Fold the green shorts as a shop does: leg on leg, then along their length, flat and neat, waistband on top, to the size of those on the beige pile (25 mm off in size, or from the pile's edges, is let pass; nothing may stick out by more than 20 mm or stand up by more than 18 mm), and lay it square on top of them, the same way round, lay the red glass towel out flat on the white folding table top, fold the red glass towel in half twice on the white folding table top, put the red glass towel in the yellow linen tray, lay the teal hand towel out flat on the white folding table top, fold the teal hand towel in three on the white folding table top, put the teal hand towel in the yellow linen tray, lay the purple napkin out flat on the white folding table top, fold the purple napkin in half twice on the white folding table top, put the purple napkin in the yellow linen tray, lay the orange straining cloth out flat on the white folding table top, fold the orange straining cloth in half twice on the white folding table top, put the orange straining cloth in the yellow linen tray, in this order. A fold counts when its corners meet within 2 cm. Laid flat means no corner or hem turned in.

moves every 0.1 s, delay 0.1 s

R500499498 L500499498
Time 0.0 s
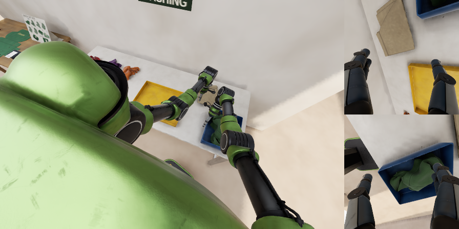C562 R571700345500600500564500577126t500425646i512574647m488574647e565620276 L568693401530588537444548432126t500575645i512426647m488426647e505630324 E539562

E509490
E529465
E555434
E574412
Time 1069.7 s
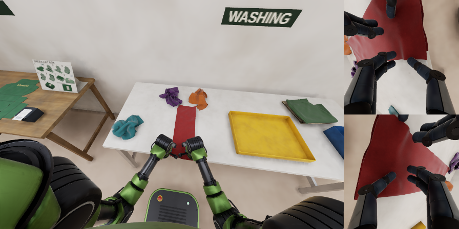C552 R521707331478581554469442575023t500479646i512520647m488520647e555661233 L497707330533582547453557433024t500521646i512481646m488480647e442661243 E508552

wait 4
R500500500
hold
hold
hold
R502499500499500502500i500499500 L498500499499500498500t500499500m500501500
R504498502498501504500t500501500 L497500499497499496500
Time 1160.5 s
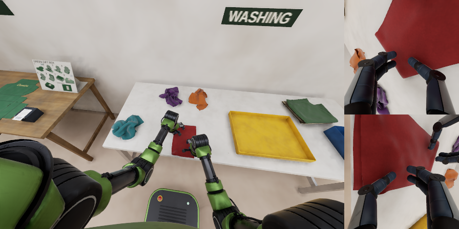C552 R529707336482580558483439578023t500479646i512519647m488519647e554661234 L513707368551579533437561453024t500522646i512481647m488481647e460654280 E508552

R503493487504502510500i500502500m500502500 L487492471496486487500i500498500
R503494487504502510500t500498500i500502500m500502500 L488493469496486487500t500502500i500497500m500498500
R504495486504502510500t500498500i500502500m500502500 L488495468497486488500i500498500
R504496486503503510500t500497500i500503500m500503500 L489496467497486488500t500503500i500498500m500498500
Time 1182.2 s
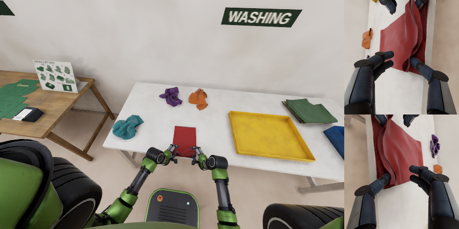C552 R534707325462554575508421561035t500473645i512525646m488525646e554657208 L504708328555555563492579439035t500527645i512475646m488475647e434658227 E508552

hold
R500500498 L500499498t500501500i500499500m500499500
R500500496t500498500i500502500m500501500 L499499495t500502500i500498500m500498500
R499499492 L499498492
R499499490t500497500i500503500m500502500 L498498489t500502500i500497500m500498500
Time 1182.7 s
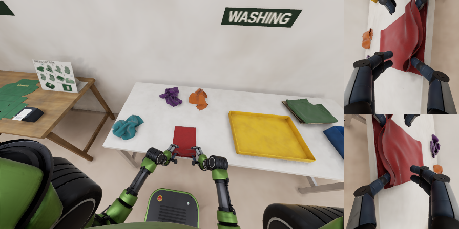C552 R535707324462554575508421561038t500472645i512527646m488527646e553657207 L504707327555555563492579439038t500528645i512473647m488473647e433658227 E508552

R498499488m500502500 L498498488t500502500m500498500
R498500487t500497500i500503500m500504500 L497499488t500503500i500496500m500497500
R498500487 L498500489m500497500
R498500488t500496500i500504500m500504500 L498500490t500504500i500496500m500496500
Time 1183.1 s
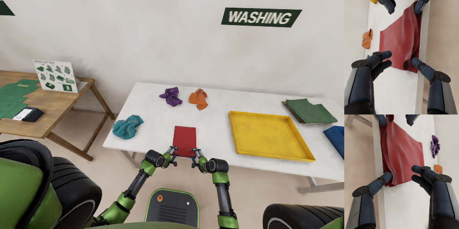C552 R534707320462554575508421561043t500469645i512530646m488529646e554656204 L503707323555554563492579439043t500531645i512470647m488471647e431657224 E508552

R498500488i500503500 L499500490
R498499488t500497500i500503500m500503500 L499499491t500503500i500497500m500497500
R499499490 L499500493
R499500492 L499500495
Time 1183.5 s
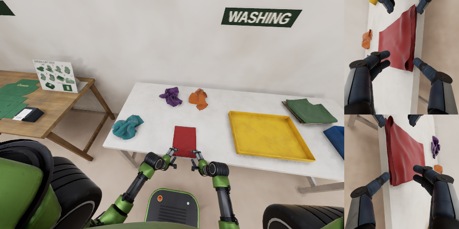C552 R533707316462554575508421561050t500466645i512533646m488533646e554654200 L502707320555555563492579439050t500534645i512467647m488467647e429656222 E508552

R500500495
hold
hold
hold
hold
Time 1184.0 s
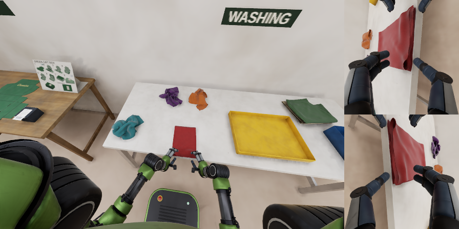C552 R533707315462554575508421561051t500465645i512533646m488533646e554654198 L502707319555554563492579439051t500534645i512466647m488467647e428655221 E508552

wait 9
R499503499501500500500t500498500i500502500m500502500 L499503498501500500500t500502500i500499500m500498500
R499507498502500500500t500496500i500505500m500505500 L499506497502500500500t500504500i500496500m500496500
R499512497505500499500t500495500 L498512496504500499500t500505500i500495500m500495500
R499516496506500499500i500504500 L497516496507500499500i500496500
R499518496508500499500t500494500i500506500m500505500 L497519496508500499500t500506500i500494500m500494500
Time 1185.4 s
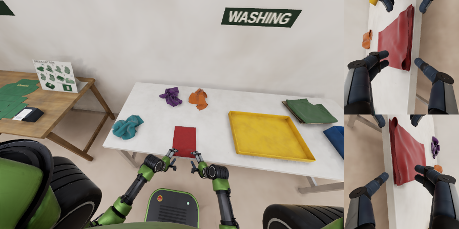C552 R533709314462552576508420559057t500462645i512537646m488537646e554653197 L502709319555553565492580441057t500537645i512464647m488464647e428655220 E508552

R499519498508501499500t500496500i500504500 L498519497509500499500t500504500i500496500m500496500
R500518501508501499500t500495500i500505500m500506500 L499518501507500499500t500505500i500495500m500494500
R500517505506500499500 L500517505506500499500
R501516509505500499500t500497500i500504500m500504500 L501516508504500499500t500504500i500496500m500496500
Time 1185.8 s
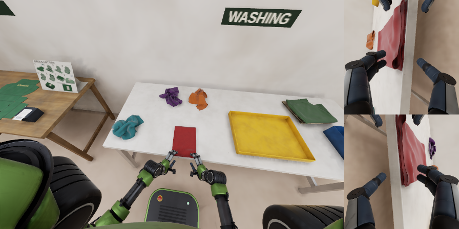C552 R533715314463545581507414551067t500457645i512541646m488541646e555652195 L501715318556546569493586449067t500543645i512459647m488459647e425654219 E508552

R501515511m500502500 L502515510503500499500
R501513508502500500500 L502513509502500500500
R501510505 L501510505
L500506502
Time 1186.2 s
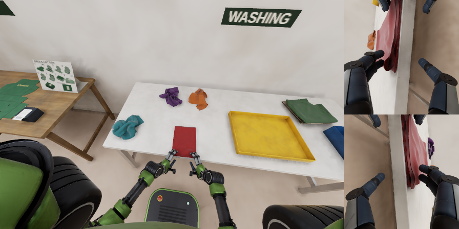C552 R533721317463542583506412547073t500455645i512545646m488545646e555653198 L502721321556542571494588453074t500546645i512455647m488455647e427655221 E508552

hold
R500500500
hold
hold
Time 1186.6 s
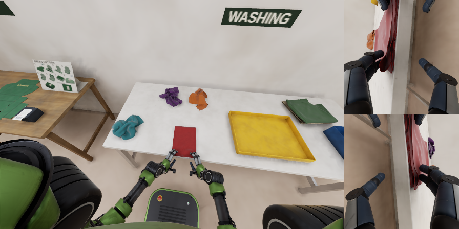C552 R533722318463541583506412547073t500454645i512545646m488545646e554654199 L502722322556542571494588453074t500546645i512455647m488455647e428655222 E508552

hold
R500501500 L500501500
R500502500 L499502500
R500504500 L498504499
R500504499501500499500 L498505498501501499500
R500503496 L498504495
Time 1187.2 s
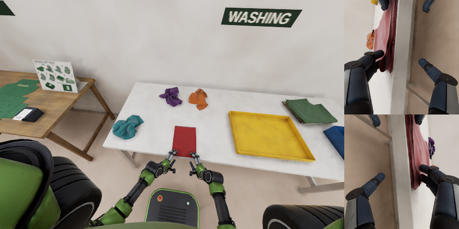C552 R533723318463541583506412547073t500454645i512545646m488545646e554654199 L502723322556542571494588453074t500546645i512455647m488455647e428655222 E508552

R499502493 L498502493
R499501492 L498501491m500501500
R499500491m500497500 L498500491
R499500491 L498500491m500502500
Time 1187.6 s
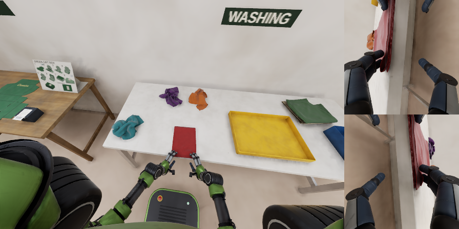C552 R533724316463541584506411546075t500454645i512545646m488547646e555653198 L501724320557541571494589454075t500546645i512455647m488454647e427655220 E508552

R499500491i500499500m500496500 L499500491t500499500m500501500
R499500491m500495500 L499500492i500501500m500503500
R499500491 L499500492
R499500491m500494500 L499499491m500504500
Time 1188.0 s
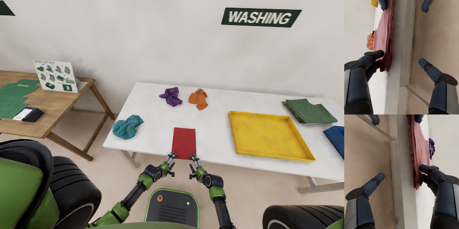C552 R533724313463541584506411546074t500454645i512545646m488547646e555652195 L501724317557541571494589454074t500546645i512455647m488453647e425654219 E508552

R499500491t500501500m500497500 L499499491m500501500
R499500493m500495500 L499500492m500503500
R499500494m500494500 L499500495
L500500497m500503500
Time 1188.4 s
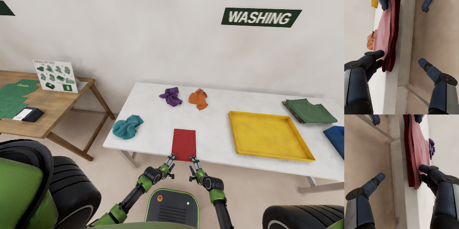C552 R533724310463541584506411546074t500455645i512544646m488547646e556651193 L500724314557541571494589454074t500546645i512456647m488454647e423653218 E508552

Rm500494500 Lm500504500
Rm500494500
Rm500493500
Lm500504500
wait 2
R500500501502500500500t500502500i500498500m500497500 L500500501502500500500t500498500i500501500m500502500
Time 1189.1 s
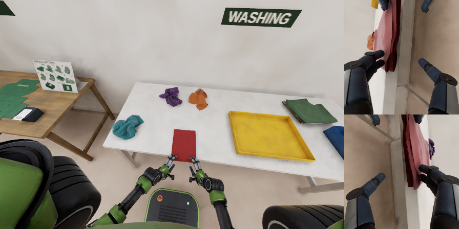C552 R532724310463541584506411546073t500455645i512544646m488545646e556651192 L500724314557541571494589454073t500546645i512456647m488455647e422653218 E508552

R500500502504500500500t500506500i500495500m500495500 L500500503504500500500t500494500i500505500m500505500
R500500504508500500500t500505500i500495500m500499500 L501500504508499499500t500495500
R500500505510500499500t500508500i500491500m500500501 L501498506510499499500t500492500i500509500m500509500
R500499506511501499500t500505500i500495500m500501500 L501497506511499499500t500495500i500506500m500512500
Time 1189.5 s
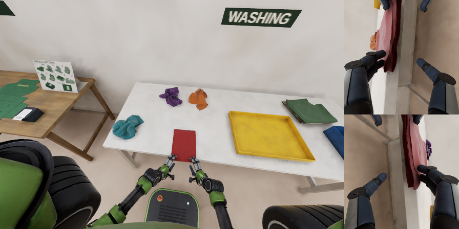C552 R532723311463536586505409540066t500460645i512540646m488545646e556651192 L500723315557536574494591460065t500541645i512459647m488457647e422653218 E508552

R501498505510501499500t500508500i500492500 L501496505510500499500t500492500i500508500m500512500
R501495504t500504500i500496500m500499500 L501495503507500499500t500489500i500511500m500512500
R501493502t500504500m500496500 L501493503503500499500t500498500i500502500m500502500
R500490502499500500500t500503500i500497500m500497500 L500491502499500500500t500493499i500505499m500505499
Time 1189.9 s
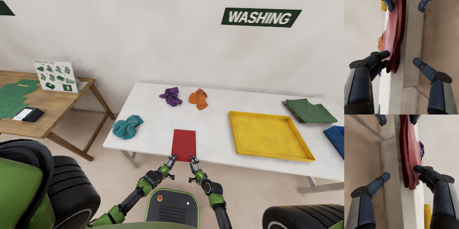C552 R533722312464527589505405531055t500467645i512533647m488545647e557650192 L501722316557527578496595470046t500531646i512469647m488468647e420652219 E508552

R500490501496500500500t500511500i500489500m500489500 L500490502496500500500t500494500i500506500m500507500
R500490501494500501500t500512500i500488500m500488500 L500490502494500501500t500488500i500512500m500512500
R500490501493500501500t500512500i500488500m500488500 L500490502493500501500t500489500i500511500m500512500
R500490502492500501500t500512500i500488500m500488500 L501490502491500501500t500488500i500512500m500513500
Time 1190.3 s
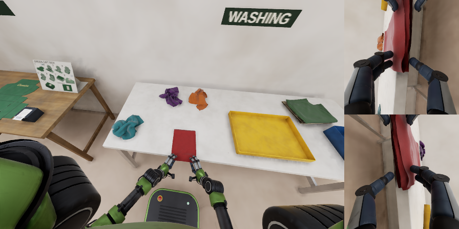C552 R533719312464531588505406535036t500477645i512524647m488535647e556650191 L501719317557531576495594465030t500523645i512476647m488476647e421652218 E508552

R501490503491500501500t500505500i500495500m500495500 L501490502490500501500t500495500i500505500m500506500
R501491502491500501500t500505500i500495500m500495500 L501491502491500501500t500495500i500505500m500505500
R501493502493500501500t500505500i500495500m500495500 L500493501493500501500t500495500i500505500m500506500
R500496500m500495500
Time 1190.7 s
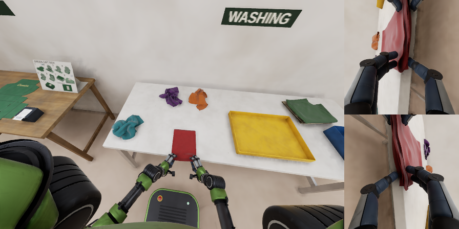C552 R533716313464540584506411545020t500484646i512517647m488527647e555651192 L501716317556540572494589455013t500515645i512484647m488484647e423653217 E508552

Rt500506500i500494500m500495500 Lt500495500i500505500m500506500
Rt500506500i500494500m500494500 Lt500495500i500505500m500506500
Rt500506500i500494500 Lt500495500i500505500m500506500
Rt500506500i500494500m500495500 Lt500494500i500506500m500507499
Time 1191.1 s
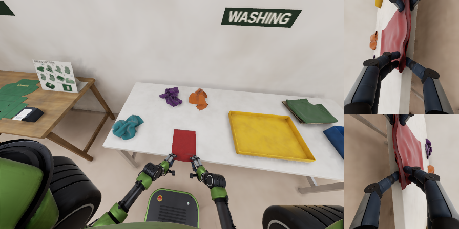C552 R533715313464541584507412547008t500491646i512511647m488521647e555651192 L501715317556542571494588453004t500511646i512489647m488490648e424653217 E508552

Rt500506500i500493499m500494500 Lt500498499i500506499m500508498
R500500500t500507499i500492499m500494500 Li500508499m500509498
R500500501t500503498i500495498m500494499 L501500501i500508498m500504498
Rm500493499 Li500508498
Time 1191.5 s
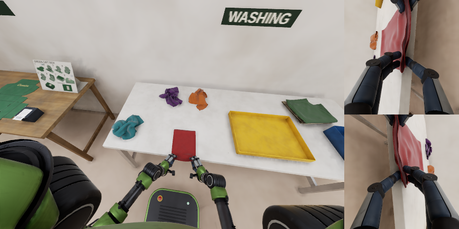C552 R533715313464541584507412546004t500493648i512511649m488517648e555651193 L501715318556542571494588453004t500512647i512492648m488492648e424653217 E508552

R500501501t500503498m500492499 L500501501t500493498i500505498m500506498
Lt500488495i500507496m500511496
Rm500493499 Lt500484493i500511495m500515494
Rt500504498m500495499 Lt500483492i500512494m500515493
Rt500509496i500492497m500493497
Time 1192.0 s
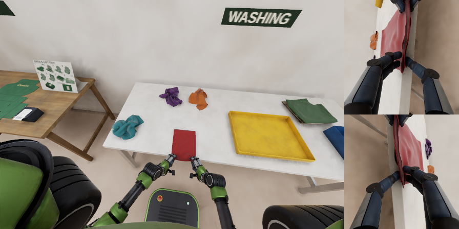C552 R533716313464541584507412546004t500491647i512510648m488513648e555651193 L501715318556542571494588453002t500512646i512493647m488492648e424653217 E508552

Rt500514493i500488495m500490495
Rt500517491i500485493m500487494
Rt500517492
Ri500486494
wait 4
R500494500 L500495501
R500487501499499500500 L500488502
R501478503500499500500 L501479504501500500500
R502471505502499500500 L503472505502500500500
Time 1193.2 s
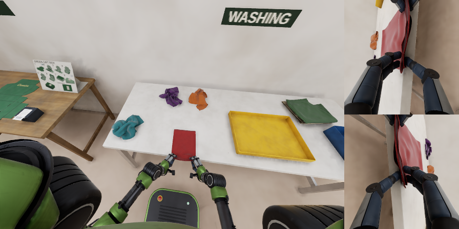C552 R533714314464541583507412547003t500492646i512510648m488513647e555651193 L501714318556542571494588453002t500512646i512493647m488492648e424653217 E508552

R503467508503500500500 L504468507503500500500
R505467510504500499500 L506467509504500500500
R506468512504500499500 L507467511504500499500
R507469513504500499500 L507468513504500499500
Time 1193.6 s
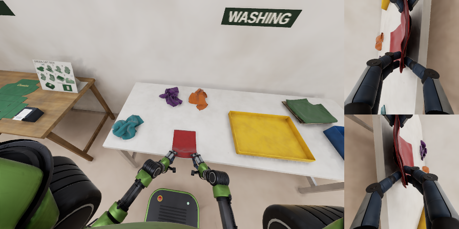C552 R534703316463539584506411544003t500492646i512510648m488513647e554651192 L502703320556540573494589456002t500512646i512493647m488492648e424653217 E508552

R508468514504500500500 L507468513504500499500
R508468514504500500500 L507468514504500500500
R508469515504500500500 L508468514504500500500
R508470515504500499500 L508469515504500500500
